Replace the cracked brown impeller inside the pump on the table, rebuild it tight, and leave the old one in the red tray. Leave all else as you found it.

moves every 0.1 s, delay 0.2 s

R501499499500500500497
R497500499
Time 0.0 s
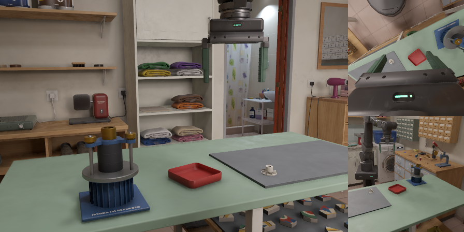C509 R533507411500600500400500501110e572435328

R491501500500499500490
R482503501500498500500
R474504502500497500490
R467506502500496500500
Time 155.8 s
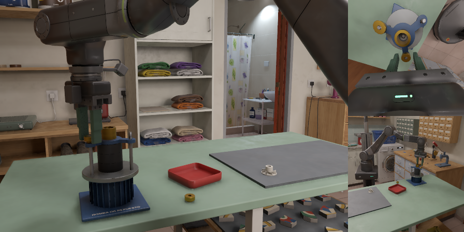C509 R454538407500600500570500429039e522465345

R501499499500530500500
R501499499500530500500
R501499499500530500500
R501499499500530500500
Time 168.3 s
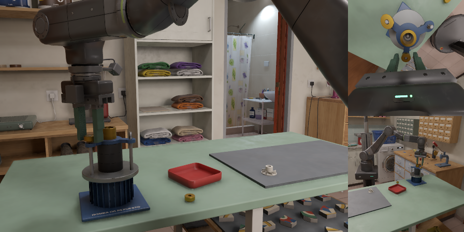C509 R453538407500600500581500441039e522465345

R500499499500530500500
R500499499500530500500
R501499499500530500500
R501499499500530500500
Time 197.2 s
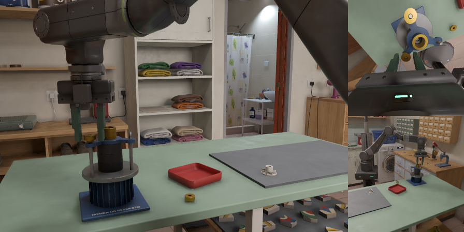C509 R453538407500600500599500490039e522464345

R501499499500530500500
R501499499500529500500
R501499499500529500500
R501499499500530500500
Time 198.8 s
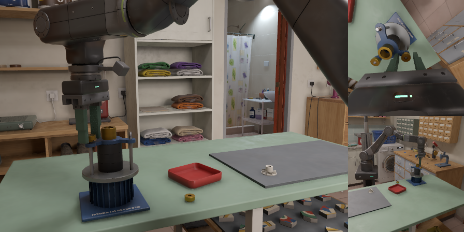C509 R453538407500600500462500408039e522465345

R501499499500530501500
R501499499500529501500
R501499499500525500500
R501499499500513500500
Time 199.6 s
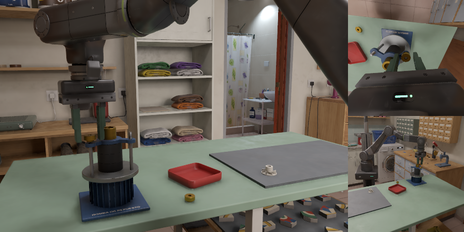C509 R453538407500600500414500449039e522465345

hold
hold
R501499499500500500496
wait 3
R501499499500500500496
hold
R501499499500500500496
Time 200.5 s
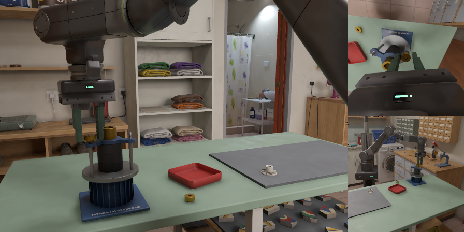C509 R453538407500600500414500449031e522465345

hold
R501499499500500501496
hold
R501499499500500500496
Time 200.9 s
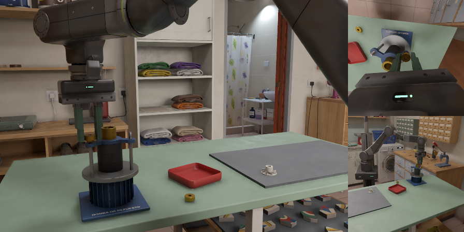C509 R453538407500600500414500449027e522465345

hold
hold
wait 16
R501499499500498500500
R501499499500492500500
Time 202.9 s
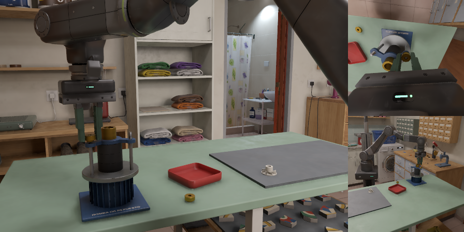C509 R453538407499600500414499449025e522464345

R501499499500486500500
R501499499500485500500
R501499499501485500500
R501499499501485500500
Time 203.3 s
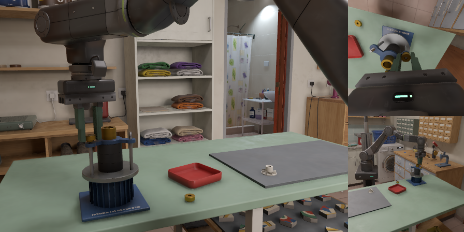C509 R453538407499600499424499435025e522465345

R501499499500485500500
R501499499500485500500
R501499499500485500500
R501499499500485500500
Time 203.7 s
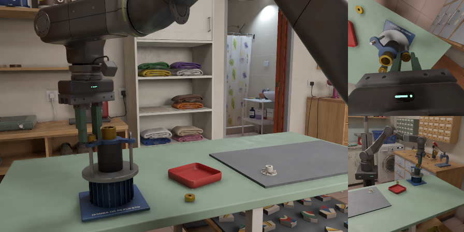C509 R453538407499600500439500421025e522464345

R501499499500485500500
R501499499500485500500
R501499499500485500500
R501499499500486500500
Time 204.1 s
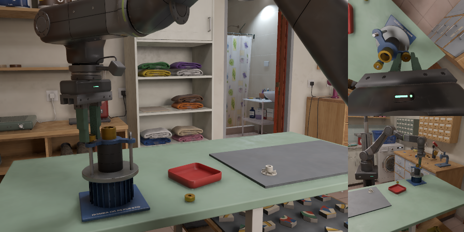C509 R453538407500600500462500408025e522465345

R501499499500486500500
R501499499501485500500
R501499499501485500500
R501499499500485500500
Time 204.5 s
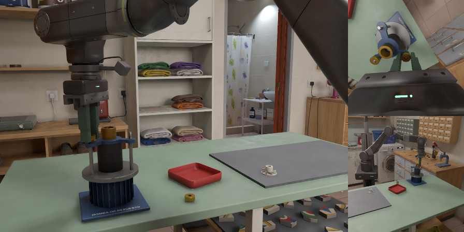C509 R453538407500600500484500401025e522464345

R501499499500487500500
hold
hold
R501499499500499500500
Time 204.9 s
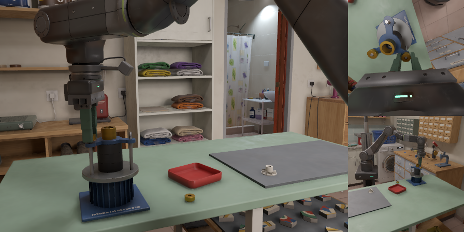C509 R453538407500600500501500400025e522464345

R501499499500487500500
R501499499500473500500
R501499499500466500500
R501499499500464500500
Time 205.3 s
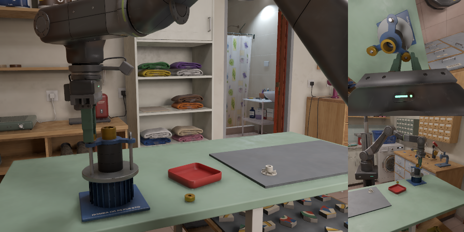C509 R453538407500600500515500401025e522464345

R501499499501464500500
R501499499501464500500
R501499499500464500500
R501499499500464500500
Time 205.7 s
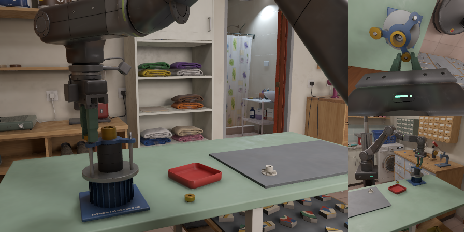C509 R453538407500600500565500424025e522464345

R501499499500464500500
R501499499500464500500
R501499499501464500500
R501499499501464500500
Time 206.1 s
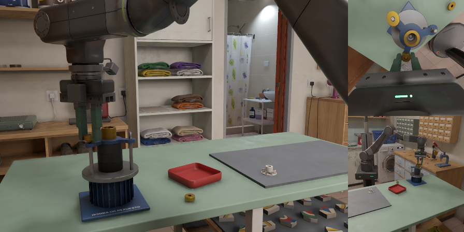C509 R454538407500600500597500477025e522464345

R501499499500464500500
R501499499500464500500
R501499499500465500500
R501499499500477500500
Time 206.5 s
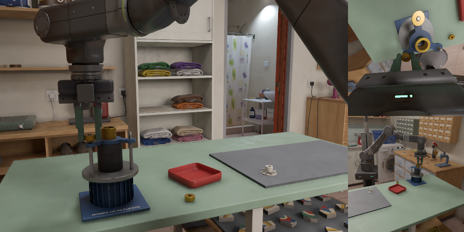C509 R454538407500600501595500532025e522464345

hold
R501499499500498500500
hold
hold
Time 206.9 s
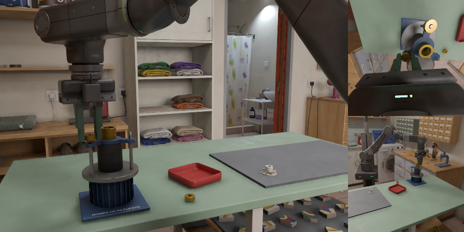C509 R454538407499600500586500551025e522464345

hold
hold
R501498499
hold
R501497499
hold
R501499499
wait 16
R501499499500500500514
hold
hold
hold
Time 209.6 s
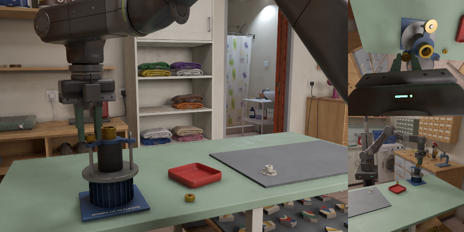C509 R454538407500600500586500551026e522464345

hold
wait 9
R501499499500505500500
R501499499500517500500
R501499499500526500500
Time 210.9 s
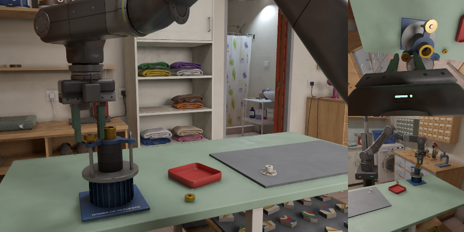C509 R454538407500600500586500551039e522464345

R501499499500529500500
R501499499500530500500
R501499499500530501500
R501499499500530501500
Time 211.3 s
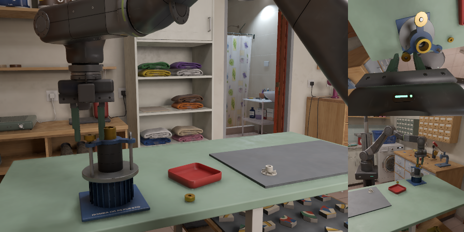C509 R453538407500600500598500519039e522465345

R502499499500530500500
R501499499500530500500
R501499499500530500500
R501499499500530500500
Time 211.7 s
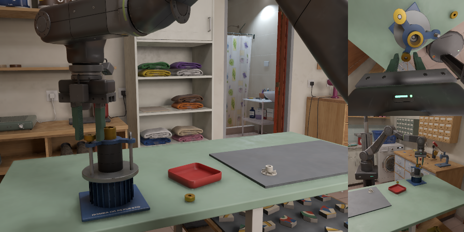C509 R454538407499600500594501467039e522464345

R501499499500529500500
R501499500500529500500
R501499500500530500500
R501499499500530500500
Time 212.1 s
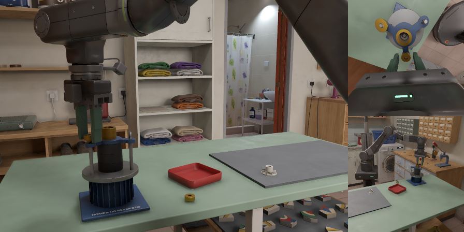C509 R453538407500600500570501429039e522464345

R501499499499530500500
R501499499499530501500
R502499499500530501500
R502499499500530500500
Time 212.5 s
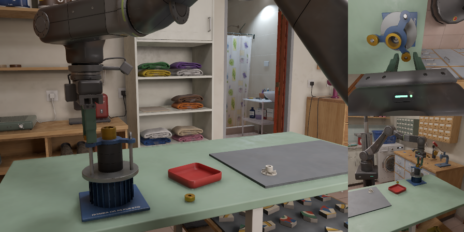C509 R453538407500600500536500407039e522465345

R501499499500529500500
R500499499500529500500
R501498499500530500500
R501499500500530500500
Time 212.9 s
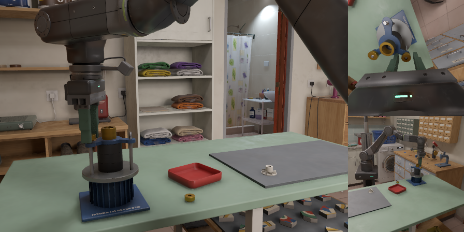C509 R453538407499600500484500401039e522464345

R501499500500530500500
R501499499500530500500
R501499499500530500500
R501499499500530501500
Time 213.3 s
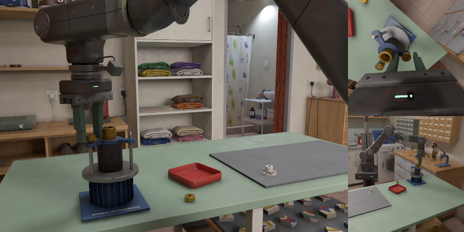C509 R453538407500600500441500419039e522465345

R501499499500525501500
R501499499500513500500
hold
R501499498
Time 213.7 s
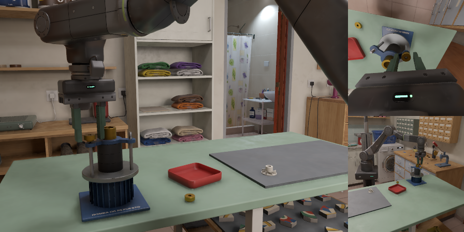C509 R453538407499600501414500448039e522464345

hold
hold
hold
hold
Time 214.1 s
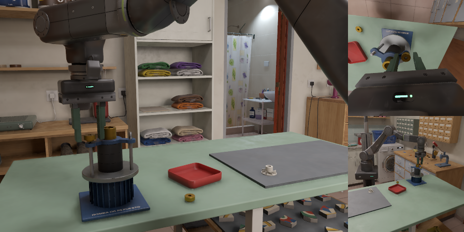C509 R453538407499600501414500449039e522464345

R501499499500500500496
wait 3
R501499499500500500496
hold
R501499499500500500496
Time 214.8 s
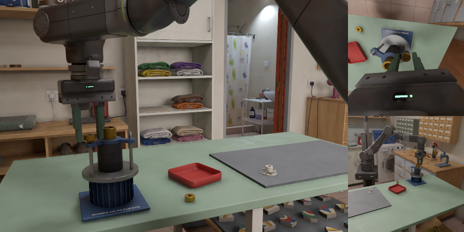C509 R453538407500600500414500449031e522464345

hold
R501499500500500501496
hold
R501499499500500500496
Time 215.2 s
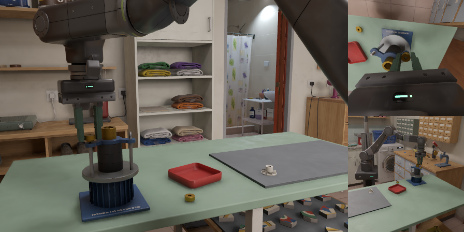C509 R454538407499600500414499449025e522464345

hold
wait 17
R501499499500493500500
R501499499500478500500
R501499499500466500500
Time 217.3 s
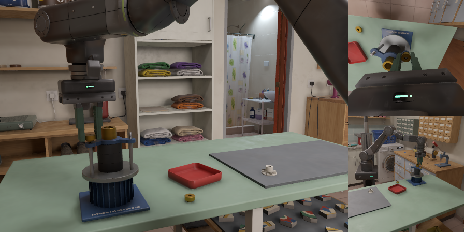C509 R453538407499600500415500448025e522464345

R501499499500462500500
R501499500501462500500
R501499500501462500500
R501499500500461500500
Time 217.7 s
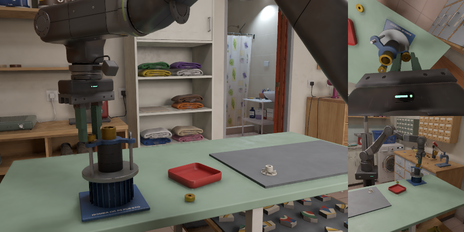C509 R453538407499600500445500417025e522464345

R501499499500461500500
R501499499501462500500
R501499499501462500500
R501499499501461500500
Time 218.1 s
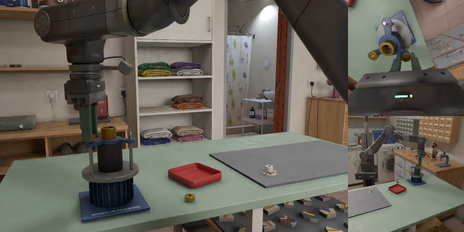C509 R453538407500600500509500400025e522464345

R501499499500461500500
R500499499500462500500
R500499499501462500500
R501499499501461500500
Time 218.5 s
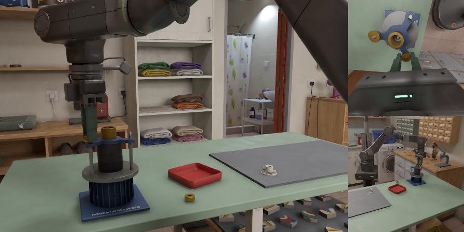C509 R454538407500600500563500423025e522464345

R501499499500461500500
R501499499500462500500
R501499499500462500500
R501499499500461500500
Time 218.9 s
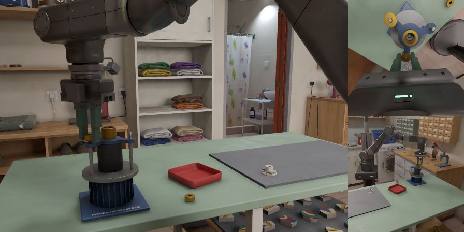C509 R454537407500600500596500472025e522464345

R501499499500461500500
R501499499500461500500
R501499499500468500500
R501499499500483500500
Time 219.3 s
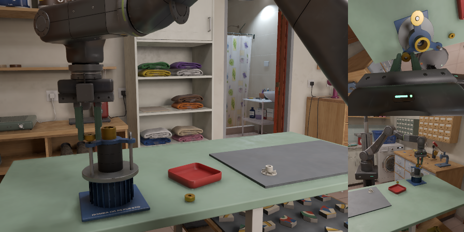C509 R454537407500600500597500524025e522464345

hold
hold
hold
hold
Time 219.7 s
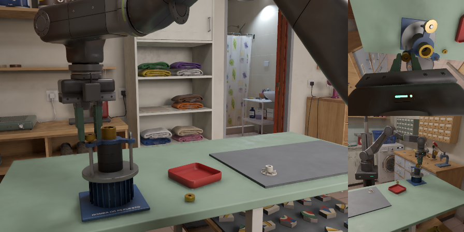C509 R454537407500600500586500551025e522465345

R501498499
hold
hold
R501497499
hold
R501499499
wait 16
R501499499500500500515
hold
hold
hold
hold
hold
hold
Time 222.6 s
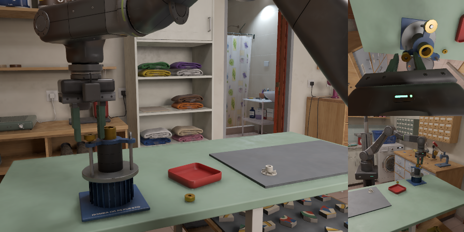C509 R454537407500600500586500551040e522465345

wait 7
R501499499500505500500
R501499499500517500500
R501499499500526500500
R501499499500529500500
R501499499500530500500
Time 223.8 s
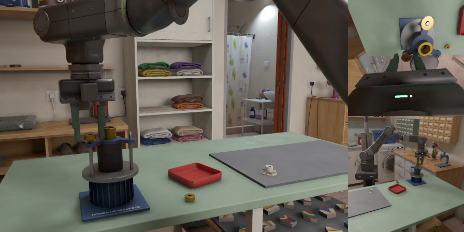C509 R453537407500600500595500530040e522465345

R501499499500530501500
R501499499500530501500
R502499499500530500500
R501499499500530500500
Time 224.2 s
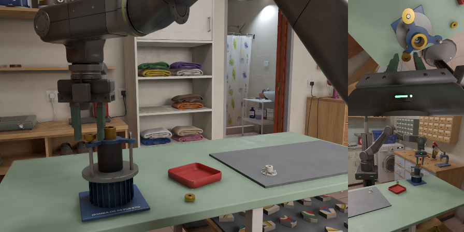C509 R453537407499600500599501484040e522464345

R501499499500530500500
R501499499500530500500
R501499499500529500500
R501498499500529500500
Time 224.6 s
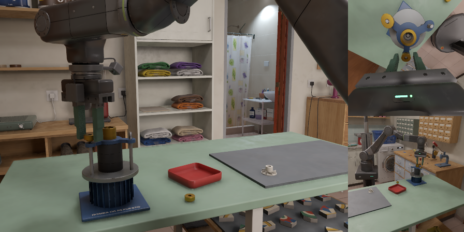C509 R453538407499600500581500441040e522464345

R501499499500530500500
R501499499500530500500
R501499499500530500500
R501499499500530501500
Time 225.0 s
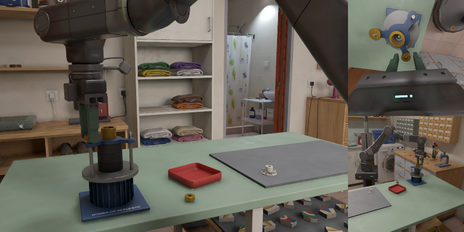C509 R453537407500600500546500411040e522464345

R501499499500530501500
R502499500499530500500
R501499500499529500500
R501499499500529500500
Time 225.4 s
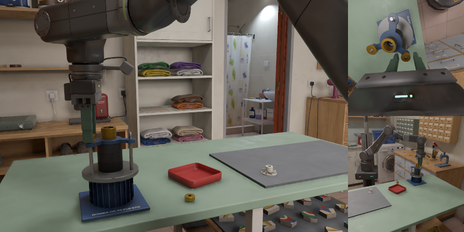C509 R453537407499600500501500400040e522464345

R501499499500530500500
R501499499500530500500
R501499500500530500500
R501499499500530500500
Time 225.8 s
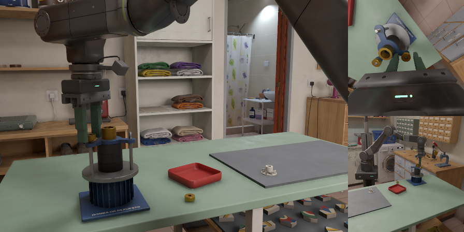C509 R453537407499600500456500410040e522464345

R501499499500530501500
R501499499500530501500
R501499499500525500500
R501499499500513500500
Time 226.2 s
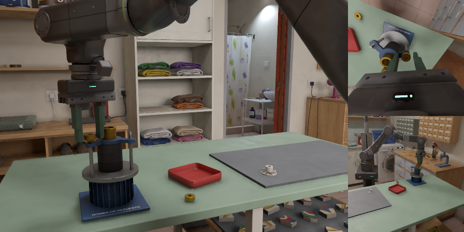C509 R453537407499600501420499439040e522464345

hold
hold
hold
hold
hold
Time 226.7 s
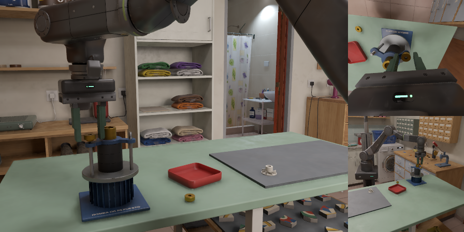C509 R453537407499600501414499449040e522464345

hold
R501499499500500500496
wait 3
R501499499500500500496
hold
R501499499500500500496
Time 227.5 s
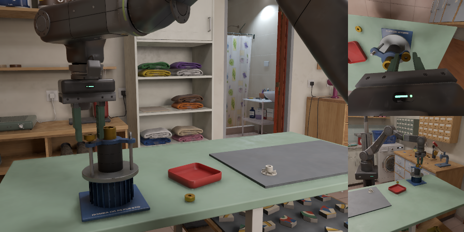C509 R453537407499600500414499449032e522464345

hold
R501499499500500500496
hold
R501499499500500500496
